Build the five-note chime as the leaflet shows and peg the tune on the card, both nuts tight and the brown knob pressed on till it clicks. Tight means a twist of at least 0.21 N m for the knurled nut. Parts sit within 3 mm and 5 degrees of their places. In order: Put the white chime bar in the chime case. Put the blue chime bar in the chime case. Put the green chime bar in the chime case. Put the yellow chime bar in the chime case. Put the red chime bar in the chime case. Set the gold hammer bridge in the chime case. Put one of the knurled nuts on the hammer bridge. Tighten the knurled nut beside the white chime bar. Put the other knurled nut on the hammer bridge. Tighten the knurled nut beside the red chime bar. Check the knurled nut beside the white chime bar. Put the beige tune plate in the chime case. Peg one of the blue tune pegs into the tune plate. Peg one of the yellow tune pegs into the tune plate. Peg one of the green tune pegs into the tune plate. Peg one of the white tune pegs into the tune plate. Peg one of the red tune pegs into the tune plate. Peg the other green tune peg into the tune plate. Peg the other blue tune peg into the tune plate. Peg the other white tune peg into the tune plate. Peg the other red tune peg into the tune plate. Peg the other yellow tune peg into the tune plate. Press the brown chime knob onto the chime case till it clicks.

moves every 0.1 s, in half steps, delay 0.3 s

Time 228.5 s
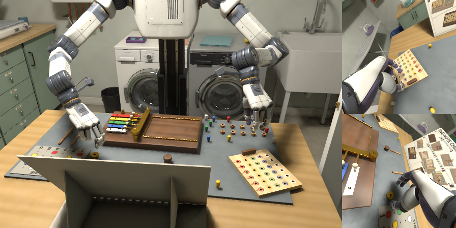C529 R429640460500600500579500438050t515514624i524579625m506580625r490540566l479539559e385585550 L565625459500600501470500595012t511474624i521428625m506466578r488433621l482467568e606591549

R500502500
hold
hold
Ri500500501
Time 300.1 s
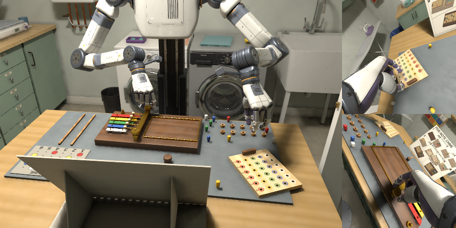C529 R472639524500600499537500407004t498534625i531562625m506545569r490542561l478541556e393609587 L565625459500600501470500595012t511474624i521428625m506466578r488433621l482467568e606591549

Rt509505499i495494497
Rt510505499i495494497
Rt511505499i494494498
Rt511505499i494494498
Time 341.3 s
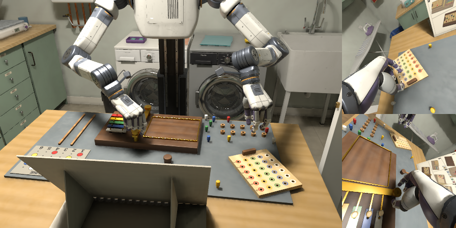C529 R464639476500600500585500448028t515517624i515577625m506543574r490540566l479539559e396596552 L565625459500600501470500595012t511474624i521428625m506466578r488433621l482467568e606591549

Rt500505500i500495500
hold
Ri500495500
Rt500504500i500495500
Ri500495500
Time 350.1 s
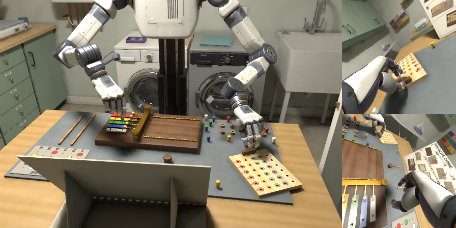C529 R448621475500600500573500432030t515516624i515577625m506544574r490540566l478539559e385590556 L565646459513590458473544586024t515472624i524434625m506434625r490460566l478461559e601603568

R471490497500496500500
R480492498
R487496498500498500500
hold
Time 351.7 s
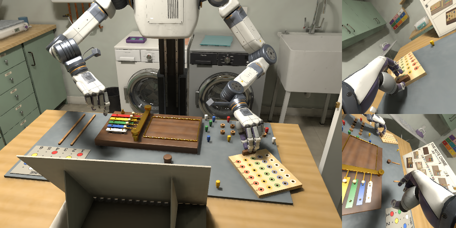C529 R435617474501600500578500437030t515516624i515577625m506544574r490540566l478539559e379586559 L565648459513590458473544586025t515473624i524433625m506434625r490460566l479461559e601603568

L500510500
L500510500
L500508500
L500506500
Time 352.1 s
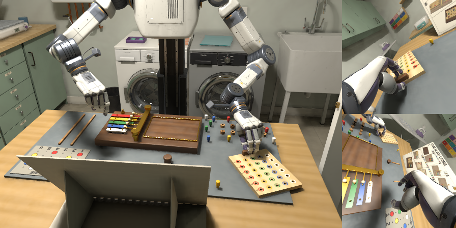C529 R435617474501600500578500437030t515516624i515577625m506544574r490540566l478539559e379586559 L565650459513590458473544586025t515473624i524433625m506434625r490460566l479461559e600604568

L500504500
hold
L501504498
Lt500501501
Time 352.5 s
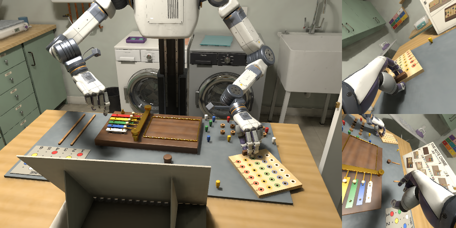C529 R435617474501600500578500437030t515516624i515577625m506544574r490540566l478539559e379586559 L565652459513590458473544586025t515473624i524433625m506434625r490460566l479461559e599604568

L500500500
Lt500502501
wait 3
Lt500503500
Lt500496500i500504500m500504500
L501502498t500495500
Li500505500m500504500
Lt500495500i500505500m500504500
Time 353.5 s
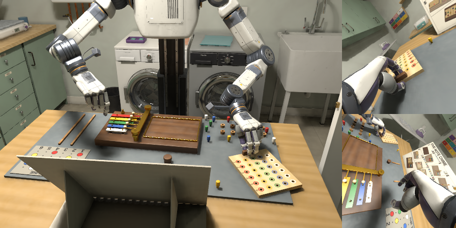C529 R435617474501600500578500437030t515516624i515577625m506544574r490540566l478539559e379586559 L565652459513590458473544586024t515472625i524433625m506434625r490460566l479461559e599604568

Lt500501500i500505500m500505500
L500500500t500495498i500502499m500502499
Lt502482494i499507497m500506497r500500498l500500498
L499502502t503471488i498512495m500511494r500500497
Lt504469487i497514495m499513494l501500497
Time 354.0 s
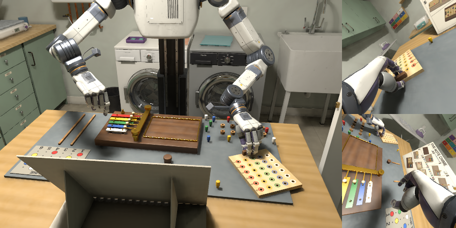C529 R435617474501600500578500437030t515516624i515577625m506544574r490540566l478539559e379586559 L565652459513590458473544586015t515468625i524438626m506438625r490460566l479461559e599604568

Li497515494m499514493r500500497
Lt503472488r500500497l501499498
Ll500500498
Lr500500497l500500498
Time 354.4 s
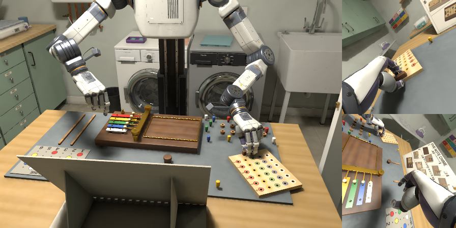C529 R435617474501600500578500437030t515516624i515577625m506544574r490540566l478539559e379586559 L565652459513590458473544586011t515465624i523439625m506439625r490460563l479461557e599604568

hold
Lr500499497l500499498
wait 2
L500498500r500499498l500499498
L500496500
hold
L500494500r499498499
L500492500
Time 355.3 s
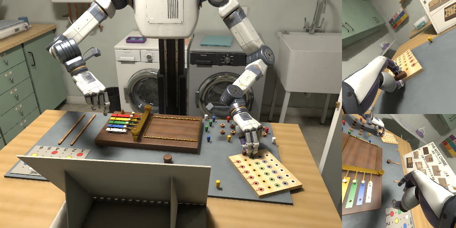C529 R435617474501600500578500437030t515516624i515577625m506544574r490540566l478539559e379586559 L565652459513590458473543586011t515465624i523439625m506439625r490459557l478459552e599604568

L500490500
L500488500
L500488500
L500486500
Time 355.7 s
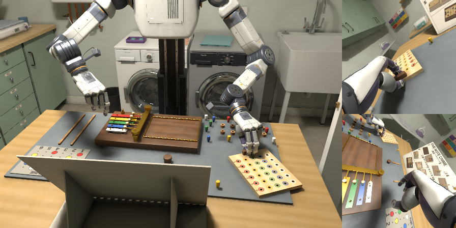C529 R435617474501600500578500437030t515516624i515577625m506544574r490540566l478539559e379586559 L565652459513590459473543586011t515465624i523439625m506439625r490458556l478459551e599604568

L499488502
L499490502
L500492500
L500494500
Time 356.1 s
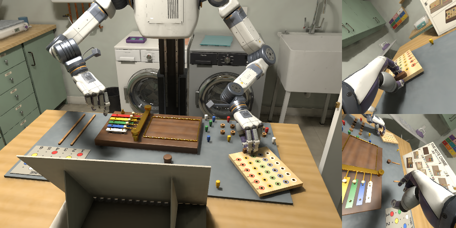C529 R435617474501600500578500437030t515516624i515577625m506544574r490540566l478539559e379586559 L565649459513590459473543586011t515465624i523439625m506439625r490457556l478458551e600604568

hold
hold
hold
L500494500
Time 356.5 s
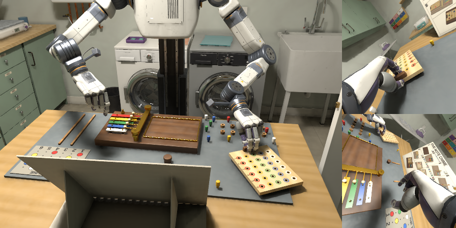C529 R435617474501600500578500437030t515516624i515577625m506544574r490540566l478539559e379586559 L565648459513590459473543586011t515465624i523439625m506439625r490457556l478458551e600603568

L500488500
L500480500497502500500
L498476503497504500500
L495470507498508499500
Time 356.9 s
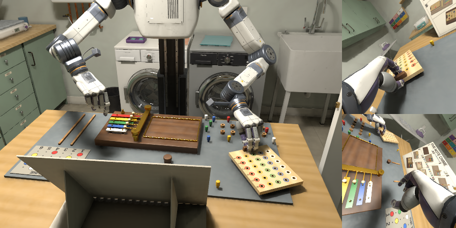C529 R435617474501600500578500437030t515516624i515577625m506544574r490540566l478539559e379586559 L565648459513590459473543586011t515465624i523439625m506439625r490457556l478458551e601603568

L494466508498510499500
L490464508498514499500
L488466511498518499500
L485468511498522499500
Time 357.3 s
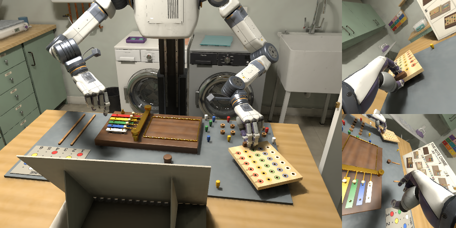C529 R435617474501600500578500437030t515516624i515577625m506544574r490540566l478539559e379586559 L565642459511590458477544587011t515465624i523439625m506439625r490457556l478458551e603601568

L484470516497526500500e542458500
L481474516499528502500e542456500
L479476520499532502500
L477484518500532500500
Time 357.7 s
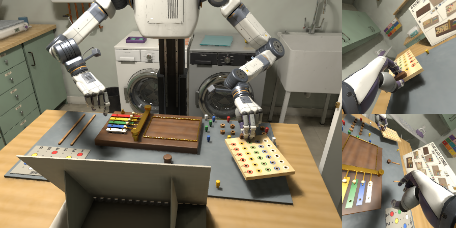C529 R435617474501600500578500437030t515516624i515577625m506544574r490540566l478539559e379586559 L562636461506590456488544589011t515465624i523439625m506439625r490457556l478458551e608596569

L477492518498532499500
L477496518497532500500t504473488m499515492
L476498520499534502500
L479498520499534502500
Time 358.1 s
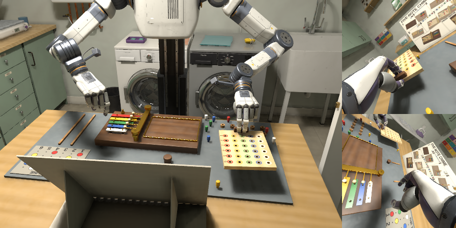C529 R435617474501600500578500437030t515516624i515577625m506544574r490540566l478539559e379586559 L557632465496590456507544590011t515465624i523439625m506439625r490457556l478458551e616588569

L480498518497534500500
L477500518497532500500
L476498517500532500500
L479498517500534500500
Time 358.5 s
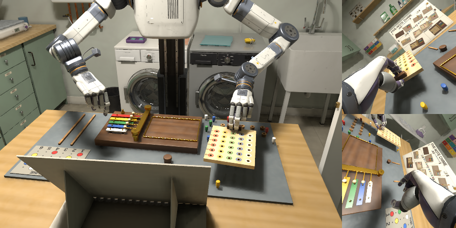C529 R435617474501600500578500437030t515516624i515577625m506544574r490540566l478539559e379586559 L552632469486590458528544585011t515465624i523439625m506439625r490457556l478458551e621581568

L480496515499534502500
L479498517499532502500
L477498516499532502500
L477498516499532502500
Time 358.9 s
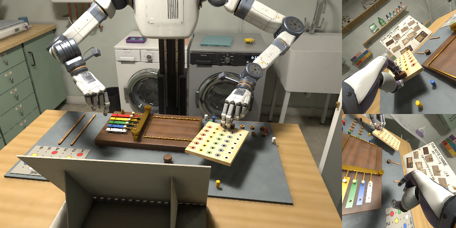C529 R435617474501600500578500437030t515516624i515577625m506544574r490540566l478539559e379586559 L547632472477590462547544577011t515465624i523439625m506439625r490457556l478458551e624574565

L477498516499534502500
L479498517499534502500
L479498517499534502500
L480498515499532502500
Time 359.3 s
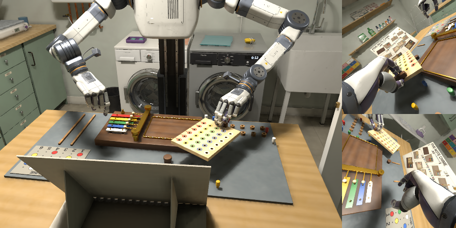C529 R435617474500600500578500437030t515516624i515577625m506544574r490540566l478539559e379586559 L543632475470589467560545566011t515465624i523439625m506439625r490457556l478458551e626566559

L477498516500532500500
L477498516500534500500t503474489i498516494
L476498517500534500500
L477500516499534502500
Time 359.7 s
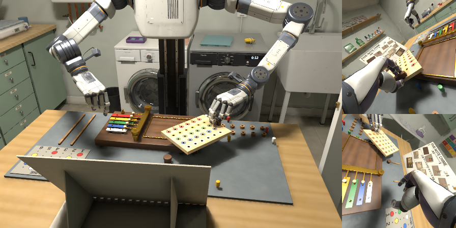C529 R435617474500600500578500437030t515516624i515577625m506544574r490540566l478539559e379586559 L538632479462589475575545548011t515465624i523439625m506439625r490457556l478458551e625558550

L476502517499532502500
L477504516499532502500
L477506516500532500500
L476508517500532500500
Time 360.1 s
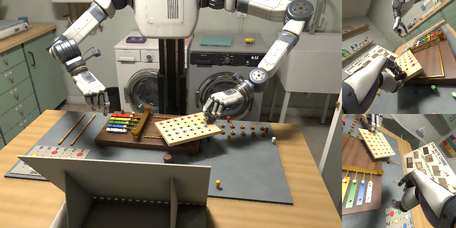C529 R435617474501600500578500437030t515516624i515577625m506544574r490540566l478539559e379586559 L533632483458589485584545529011t515465624i524439625m506439625r490457556l478458551e622554543

L476510517500532500500
L476512517500530503500
L478514514500528503500
L482514512500524503500
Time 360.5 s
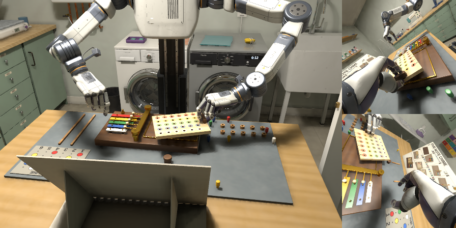C529 R435617474501600500578500437030t515516624i515577625m506544574r490540566l478539559e379586559 L528634487456590494589544510011t515465624i524439625m506439625r490457556l478458551e618554536

L487512508499518502500
L490512508502514501500
L491512506502512501500
L494510505500510503500
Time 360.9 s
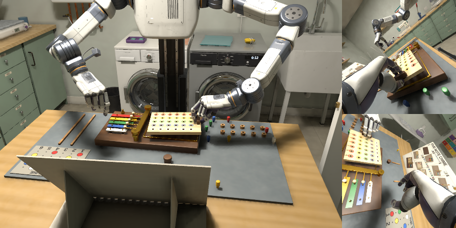C529 R435617474501600500578500437030t515516624i515577625m506544574r490540566l478539559e379586559 L524637490455589503589545493011t515465624i524439625m506439625r490457556l478458551e613556530

L495506504499508502500
L498504503
L499502502
hold
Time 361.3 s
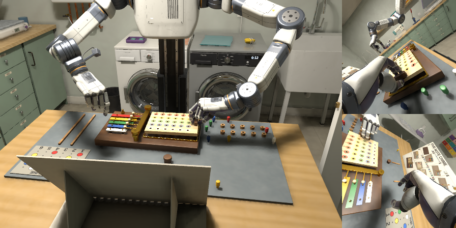C529 R435617474501600500578500437030t515516624i515577625m506544574r490540566l478539559e379586559 L523640491455589506588546487011t515465624i524439625m506439625r490457556l478458551e609558527

hold
hold
hold
L501500498
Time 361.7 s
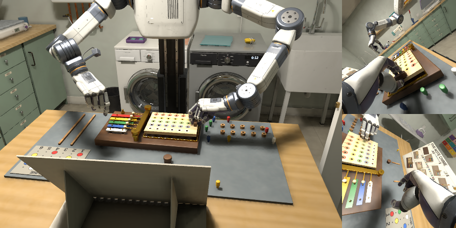C529 R435617474501600500578500437030t515516624i515577625m506544574r490540566l478539559e379586559 L522640491455589507588545485011t515465624i524439625m506439625r490457556l478458551e609559527

L500502497
L500502497502502501500
L500504497
L500504497
L500504500500500503500
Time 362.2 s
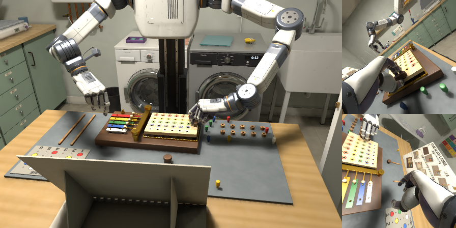C529 R435617474501600500578500437030t515516624i515577625m506544574r490540566l478539559e379586559 L522641491455589507588545485011t515465624i524439625m506439625r490457556l478458551e608559526

L500504500
L501504498
L501504498
hold
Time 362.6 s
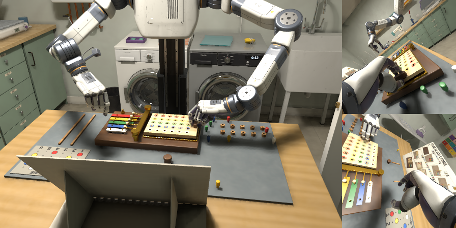C529 R435617474501600500578500437030t515516624i515577625m506544574r490540566l478539559e379586559 L522642491455589508588546485011t515465624i524439625m506439625r490457556l478458551e607560526

hold
hold
Lt503475490m500516492
hold
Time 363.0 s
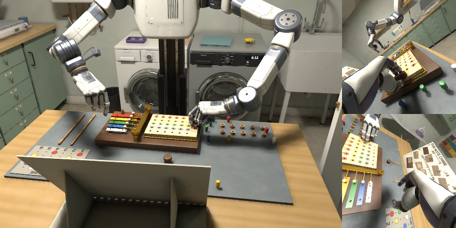C529 R435617474501600500578500437030t515516624i515577625m506544574r490540566l478539559e379586559 L522643490455589508588546485011t515465624i524439625m506439625r490457556l478458551e607560526

hold
L498500499502502501500
L497500500
hold
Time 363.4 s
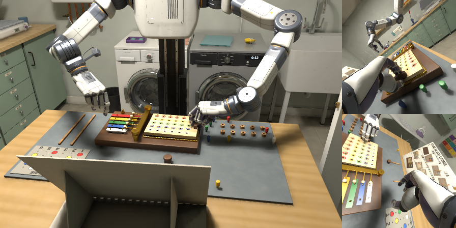C529 R435617474501600500578500437030t515516624i515577625m506544574r490540566l478539559e379586559 L522643490455589508588546485011t515465624i524440625m507439625r490457556l478458551e607560526

hold
L502500501
L500502500
L500502500
L500502500500500500500
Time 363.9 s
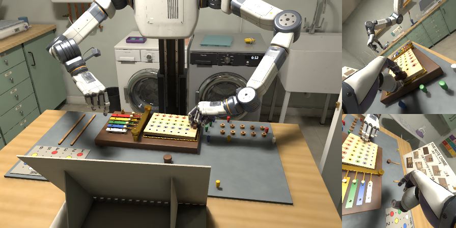C529 R435617474501600500578500437030t515516624i515577625m506544574r490540566l478539559e379586559 L522643490455589509588546484011t515465624i524440625m508439625r490457556l478458551e606560525

L500504500
hold
L500498500
hold
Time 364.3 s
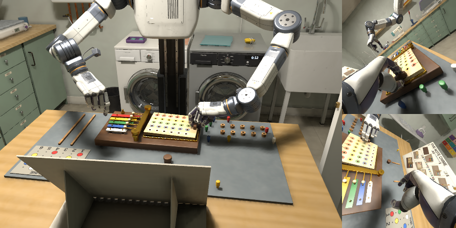C529 R435617474501600500578500437030t515516624i515577625m506544574r490540566l478539559e379586559 L522643490455589509588546484011t515465624i524440625m508439625r490457556l478458551e606561525

hold
hold
Lt504474489m498516491
hold
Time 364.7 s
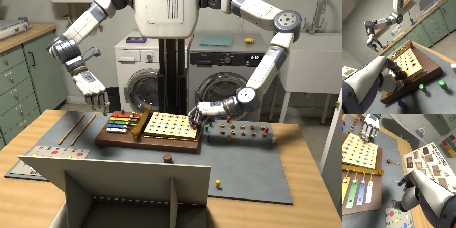C529 R435617474501600500578500437030t515516624i515577625m506544574r490540566l478539559e379586559 L522643490456589509588545484011t515465624i524440625m508439625r490457556l478458551e606561525

hold
hold
L500500500502498501500
hold
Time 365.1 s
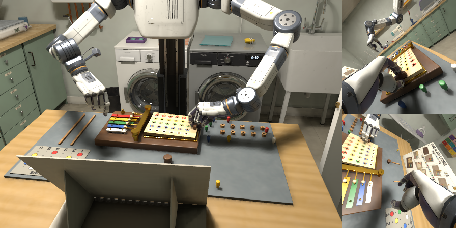C529 R435617474501600500578500437030t515516624i515577625m506544574r490540566l478539559e379586559 L522643490456589509588545484011t516465624i524440625m508439625r490457556l478458551e606561525

hold
L500498500499496502500
hold
L500498500499496502500
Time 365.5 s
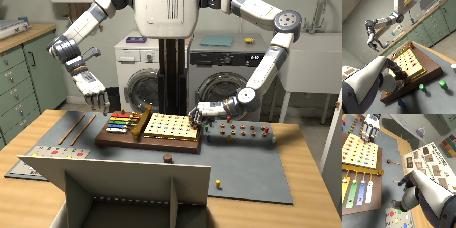C529 R435617474501600500578500437030t515516624i515577625m506544574r490540566l478539559e379586559 L522643490456589509588545486011t516465624i524440625m508440625r490457556l478458551e606561525

hold
L500500500500498500500
L500500500500498500500
hold
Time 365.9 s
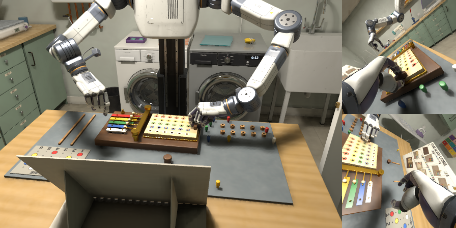C529 R435617474501600500578500437030t515516624i515577625m506544574r490540566l478539559e379586559 L522643490455589507588545487011t516465624i524440625m508440625r490457556l478458551e607561526

L502498501502498501500
hold
L501498498
hold
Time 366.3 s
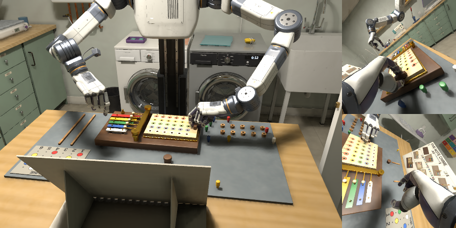C529 R435617474501600500578500437030t515516624i515577625m506544574r490540566l478539559e379586559 L522643490456589507589545488011t516465624i524440625m508439625r490457556l478458551e607560526

hold
hold
L500498500500500500500
hold
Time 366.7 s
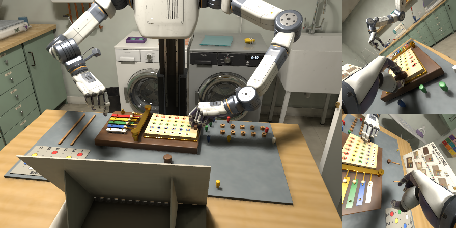C529 R435617474501600500578500437030t515516624i515577625m506544574r490540566l478539559e379586559 L522643490456589507589545489011t516465624i524440625m508439625r490457556l478458551e607560526

L500500500498500499500
L497500500t505474489m497517490
L497498500498500499500
L498498499501500498500
L498498499501500498500
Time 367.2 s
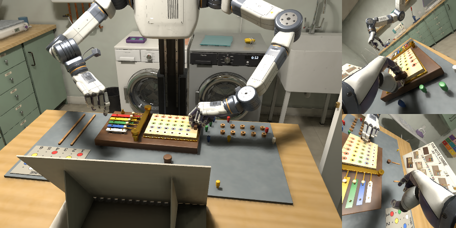C529 R435617474501600500578500437030t515516624i515577625m506544574r490540566l478539559e379586559 L522643490456590507589544489011t516465624i524440625m508439625r490457556l478458551e607560526

L500498500500498497500
hold
hold
L500500500500500500500
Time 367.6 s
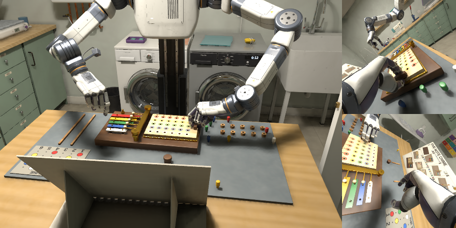C529 R435617474501600500578500437030t515516624i515577625m506544574r490540566l478539559e379586559 L522643490458591507590542488011t516466624i524440625m508440624r490457556l478458551e607559525

hold
L498498499500500500500
hold
L500498500
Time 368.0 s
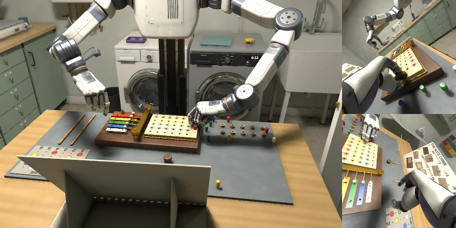C529 R435617474501600500578500437030t515516624i515577625m506544574r490540566l478539559e379586559 L522643490459591506591541488011t516466624i524440625m508440624r490457556l478458551e607559525

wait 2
Lt504475490i498513495m497516491
L500500500500500500500t502488496i499506498m498508496
Lt500501500i500499500m501500500
Lt501502500i500498500m501498500
